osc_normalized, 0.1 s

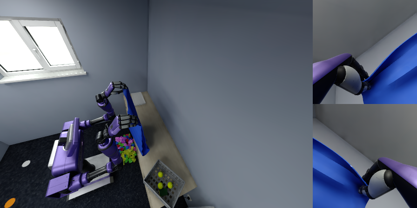R 852 -202 1655, 99 0 -14, 14 0 99, 5, tips 27 61 219, 38 93 220, 7 91 220, -22 88 213, -48 92 191. L 852 288 1656, 99 0 -15, -15 -1 -99, 4, tips 26 -62 219, 38 -91 221, 7 -93 221, -22 -88 213, -48 -91 192. Camera 765 -797 2450, 31 64 -70, 93 -37 8

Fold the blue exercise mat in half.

[0.002, -0.002, -0.002, 0.000, 0.000, 0.000, 1.00, 0.000, 0.000, 0.000, 0.000, 0.000, 0.000, 0.000, 0.000, 0.000, 0.000, 0.000, 0.000, 0.000, 0.000, 0.000, 0.000, 0.000, 0.000, 0.000, 0.000, 0.000, 1.00, 0.000, 0.000, 0.000, 0.000, 0.000, 0.000, 0.000, 0.000, 0.000, 0.000, 0.000, 0.000, 0.000, 0.000, 0.000]
